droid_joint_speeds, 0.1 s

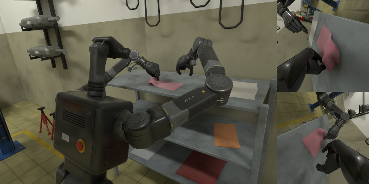R joints 121 32 -73 67 114 -72 -68, 676 -108 989, 49 11 -87, -13 99 5, 29, tips 15 16 124, 15 77 126, 6 44 75, -10 40 66, -21 39 60. L joints 104 28 -53 68 89 -76 -66, 713 120 922, 53 -4 -85, 4 100 -2, 0, tips 13 -43 124, 16 -58 126, 7 -45 63, -10 -43 56, -22 -42 51. Torso joints 99. Camera -315 -587 1289, 71 61 -34, 62 -78 -9

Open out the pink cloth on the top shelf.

[0.00, 0.00, 0.00, 0.00, 0.00, 0.00, 0.00, 0.69, 0.000, 0.000, 0.000, 0.000, 0.000, 0.000, 0.000, 0.000, 0.000, 0.000, 0.000, 0.000, 0.000, 0.000, 0.000, 0.00, 0.00, 0.00, 0.00, 0.00, 0.00, 0.00, 1.00, 0.000, 0.000, 0.000, 0.000, 0.000, 0.000, 0.000, 0.000, 0.000, 0.000, 0.000, 0.000, 0.000, 0.000, 0.000, 0.000]
